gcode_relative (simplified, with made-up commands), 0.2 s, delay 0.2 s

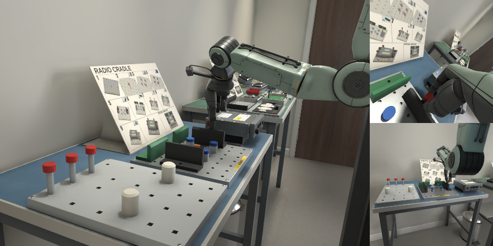R 213 -453 921, -1 -1 -100, -50 -87 1, 10, tips 18 36 150, 21 76 150, 8 54 84, -13 50 74. Base. Camera 737 384 1157, -44 -87 -24, -90 44 5

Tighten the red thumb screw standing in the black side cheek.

G91 G1 X0.0 Y0.0 Z0.0 A0.0 B0.0 C0.0 S14.3
M100 (thumb) -8.5 1.9 0.3
M100 (index) 7.8 -1.4 0.0
